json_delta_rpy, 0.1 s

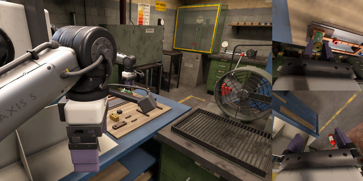R 347 -357 299, 0 0 -100, 0 -100 0, 94. L 424 479 116, 0 0 -100, -69 -72 0, 27. Base. Camera 411 -615 510, 5 93 -37, 100 -5 3

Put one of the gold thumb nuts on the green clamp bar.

{"left": {"position": {"x": 0.0, "y": 0.4, "z": -0.3}, "grip": 0.00}}
